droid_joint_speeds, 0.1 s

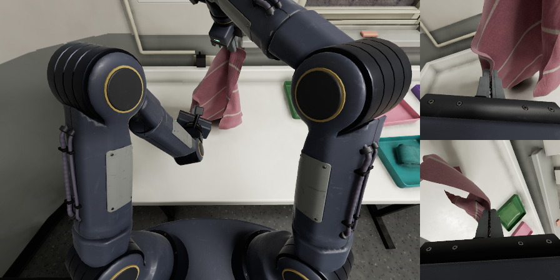R joints -41 40 -17 56 -31 79 -31, 594 -67 419, 41 -24 -88, 75 -45 48, 2. L joints -37 46 -13 126 31 -62 -39, 535 51 213, 96 -4 -28, -14 -92 -35, 2. Torso joints 596. Base. Head 0 56. Camera 44 0 747, 56 0 -83, 0 -100 0

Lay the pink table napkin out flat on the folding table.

[-0.03, -0.12, -0.05, 0.33, -0.21, -0.34, -0.02, 1.00, -0.06, -0.29, -0.27, -0.06, -0.08, 0.46, -0.62, 1.00, 0.000, 0.000, 0.000, 0.00, 0.00, 0.00]
